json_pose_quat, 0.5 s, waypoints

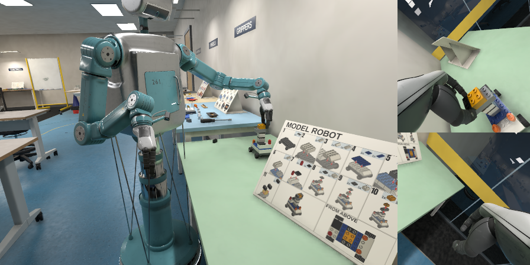R 345 -328 167, 0 0 -100, 71 -70 1, 15, tips 15 26 124, 15 68 125, 7 44 74. L 479 376 167, 1 1 -100, -66 75 0, 21, tips 16 -21 124, 17 -69 126, 6 -44 63. Base. Camera 825 -777 458, -54 80 -27, 84 55 -4
{"right": {"position": [0.345, -0.328, 0.167], "rotation": [0.002, 0.922, 0.388, 0.002], "gripper": 0.015, "thumb": [0.015, 0.026, 0.124], "index": [0.015, 0.068, 0.125], "middle": [0.007, 0.044, 0.074]}, "left": {"position": [0.479, 0.376, 0.167], "rotation": [0.009, -0.351, 0.936, 0.003], "gripper": 0.021, "thumb": [0.016, -0.021, 0.124], "index": [0.017, -0.069, 0.126], "middle": [0.006, -0.044, 0.063]}, "base": [0.000, 0.000, 0.000]}

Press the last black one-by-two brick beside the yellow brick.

{"right": {"gripper": 0.014}, "left": {"position": [0.452, 0.361, 0.197], "rotation": [0.009, -0.448, 0.894, 0.006], "gripper": 0.032, "thumb": [0.016, -0.014, 0.124], "index": [0.016, -0.078, 0.126], "middle": [0.006, -0.043, 0.073]}}
